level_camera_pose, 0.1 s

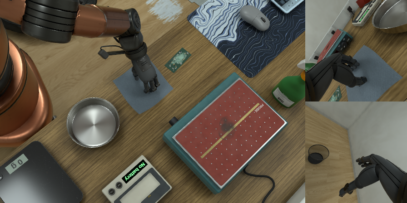R -615 782 48, 0 100 0, -4 0 -100, 81, tips 13 -10 103, 18 89 104, 3 90 105, -11 90 102. L 32 1013 440, -1 100 -2, -62 1 78, 36, tips 13 -14 104, 18 -63 106, 4 -63 105, -10 -64 102. Camera 1775, 6 93 35, 100 -6 0
R346696262500600500496500400081t500500500i500500500m500500500r500500500 L508753360499600498438501578036t500500500i500500500m500500500r500500500

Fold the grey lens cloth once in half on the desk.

L508754360498600498438500578034t500497500i500503500m500501500r500503500
